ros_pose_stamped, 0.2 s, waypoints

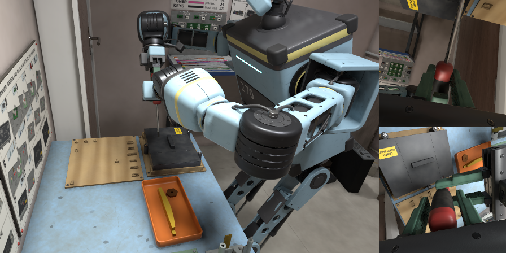R 432 -60 1065, 2 53 -85, 2 85 53, 44. L 431 -41 1044, -1 -82 -57, 100 -3 1, 26. Base. Camera 599 758 1399, -30 -82 -48, -95 29 9
right_pose: {position: {x: 0.4317, y: -0.0599, z: 1.0653}, orientation: {x: 0.011, y: 0.962, z: 0.274, w: 0.009}}
right_gripper: {position: 0.0442}
left_pose: {position: {x: 0.4313, y: -0.0411, z: 1.0437}, orientation: {x: 0.638, y: 0.616, z: -0.327, w: 0.327}}
left_gripper: {position: 0.0257}
base: {forward: 0.0000, left: 0.0000, turn_left: 0.000}

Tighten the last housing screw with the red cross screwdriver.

right_pose: {position: {x: 0.4330, y: -0.0595, z: 1.0633}, orientation: {x: 0.012, y: 0.962, z: 0.274, w: 0.009}}
right_gripper: {position: 0.0042}
left_pose: {position: {x: 0.4312, y: -0.0411, z: 1.0440}, orientation: {x: 0.638, y: 0.616, z: -0.327, w: 0.327}}
left_gripper: {position: 0.0000}
